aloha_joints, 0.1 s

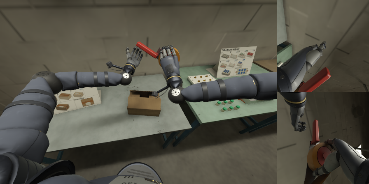R joints 103 31 -121 118 -26 -83 83, 623 -68 1259, 97 -18 -18, 25 56 79, 96, tips 16 -11 123, 22 105 123, 5 106 125, -11 103 123, -28 102 103. L joints 83 36 -98 99 -35 -59 -93, 695 105 1298, 56 -39 74, -83 -23 51, 0, tips 64 -95 80, 24 -81 105, 5 -84 111, -14 -78 106, -31 -69 91. Torso joints 801. Base. Head 9 47. Camera 130 13 1513, 67 11 -73, 16 -99 0
[1.451, 0.635, -1.718, 1.720, -0.603, -1.033, -1.628, 0.00, 0.064, -0.095, 0.080, 0.024, -0.081, 0.105, 0.005, -0.084, 0.111, -0.014, -0.078, 0.106, -0.031, -0.069, 0.091, 1.805, 0.537, -2.112, 2.052, -0.457, -1.455, 1.447, 1.00, 0.016, -0.011, 0.123, 0.022, 0.105, 0.123, 0.005, 0.106, 0.125, -0.011, 0.103, 0.123, -0.028, 0.102, 0.103, 0.801, 0.000, 0.000, 0.000, 0.158, 0.820]

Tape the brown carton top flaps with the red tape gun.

[1.496, 0.596, -1.688, 1.763, -0.496, -1.101, -1.732, 0.00, 0.064, -0.095, 0.080, 0.024, -0.080, 0.105, 0.005, -0.084, 0.111, -0.014, -0.078, 0.106, -0.031, -0.069, 0.091, 1.806, 0.536, -2.111, 2.054, -0.458, -1.457, 1.446, 0.91, 0.011, 0.015, 0.125, 0.021, 0.081, 0.127, 0.005, 0.090, 0.126, -0.011, 0.095, 0.124, -0.028, 0.102, 0.104, 0.802, 0.000, 0.000, 0.000, 0.158, 0.820]
